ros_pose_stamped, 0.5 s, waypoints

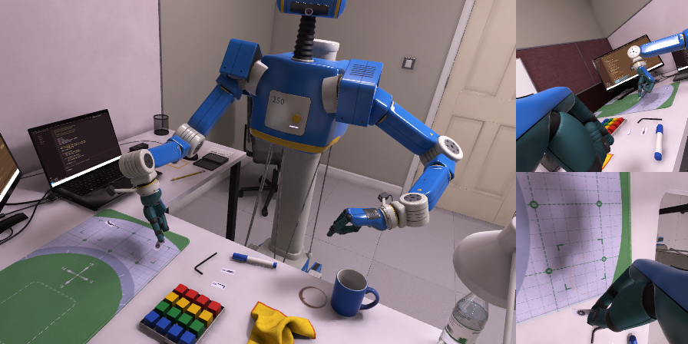R 620 -123 76, 38 67 -64, -68 -27 -68, 0, tips 15 40 125, 16 52 126, 7 44 67. L 419 303 160, 19 -57 -80, -70 49 -52, 0, tips 21 -44 80, 17 -48 124, 6 -43 75. Base. Camera 1190 441 693, -80 -40 -44, -48 87 10
right_pose: {position: {x: 0.6201, y: -0.1230, z: 0.0762}, orientation: {x: -0.797, y: 0.431, z: -0.010, w: 0.424}}
right_gripper: {position: 0.0000}
right_thumb: {thumb_x: 0.0151, thumb_y: 0.0396, thumb_z: 0.1255}
right_index: {index_x: 0.0164, index_y: 0.0522, index_z: 0.1258}
right_middle: {middle_x: 0.0065, middle_y: 0.0443, middle_z: 0.0674}
left_pose: {position: {x: 0.4193, y: 0.3033, z: 0.1604}, orientation: {x: 0.390, y: -0.864, z: 0.317, w: 0.035}}
left_gripper: {position: 0.0000}
left_thumb: {thumb_x: 0.0210, thumb_y: -0.0442, thumb_z: 0.0804}
left_index: {index_x: 0.0172, index_y: -0.0477, index_z: 0.1245}
left_middle: {middle_x: 0.0061, middle_y: -0.0433, middle_z: 0.0745}
base: {forward: 0.0000, left: 0.0000, turn_left: 0.000}

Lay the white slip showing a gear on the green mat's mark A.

right_pose: {position: {x: 0.6626, y: -0.1673, z: 0.0416}, orientation: {x: -0.797, y: 0.456, z: -0.001, w: 0.397}}
right_gripper: {position: 0.0001}
right_thumb: {thumb_x: 0.0159, thumb_y: 0.0482, thumb_z: 0.1226}
right_index: {index_x: 0.0177, index_y: 0.0452, index_z: 0.1232}
right_middle: {middle_x: 0.0066, middle_y: 0.0434, middle_z: 0.0672}
left_pose: {position: {x: 0.4191, y: 0.3035, z: 0.1603}, orientation: {x: 0.390, y: -0.864, z: 0.317, w: 0.035}}
left_thumb: {thumb_x: 0.0215, thumb_y: -0.0450, thumb_z: 0.0801}
left_index: {index_x: 0.0172, index_y: -0.0485, index_z: 0.1244}
left_middle: {middle_x: 0.0061, middle_y: -0.0433, middle_z: 0.0744}
base: {forward: 0.0000, left: 0.0001, turn_left: 0.000}
